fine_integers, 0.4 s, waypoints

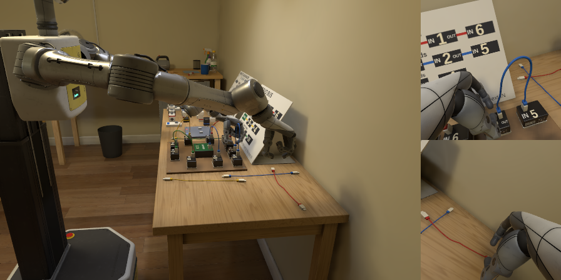R 813 -334 905, 0 -6 -100, 100 -1 0, 13, tips 16 31 122, 18 72 124, 7 47 80, -11 44 71. L 740 -4 828, 3 -38 -92, -99 -10 1, 3, tips 17 -37 121, 20 -63 123, 7 -48 68, -11 -46 60. Base. Camera 488 -1170 1285, 12 93 -35, 99 -12 1
81275,-33413,90524,22035,21824,-615,1265,1639,3057,12214,1757,7199,12393,698,4684,7966,-1068,4372,7114,73998,-352,82843,21103,-19027,4154,314,1747,-3653,12098,1961,-6344,12296,723,-4829,6784,-1119,-4638,6024,0,0,0

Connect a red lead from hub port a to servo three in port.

85249,-39966,85828,20121,20763,-3199,1302,1571,3025,12141,1754,7173,12391,694,4741,7920,-1067,4388,7079,74064,3731,89750,21091,-19025,4118,1198,1647,-3053,12198,1761,-7144,12396,724,-4676,7801,-1114,-4407,6813,8,-5,1
